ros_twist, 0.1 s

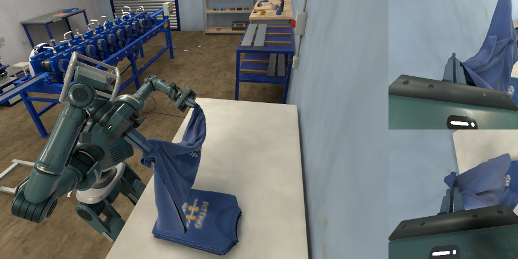R 423 -285 1393, 70 0 -71, -71 0 -70, 5. L 412 202 1242, 72 -69 13, -49 -62 -61, 3. Base. Camera 718 -745 1817, -26 77 -58, 96 27 -7

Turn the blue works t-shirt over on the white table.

right_twist: {linear: {x: 0.000, y: 0.000, z: 0.000}, angular: {x: 0.00, y: 0.00, z: 0.00}}
right_gripper: {position: 0.000}
left_twist: {linear: {x: 0.001, y: 0.004, z: 0.004}, angular: {x: 0.49, y: -0.47, z: 0.03}}
left_gripper: {position: 0.000}
cmd_vel: {linear: {x: 0.000, y: 0.000}, angular: {z: 0.00}}
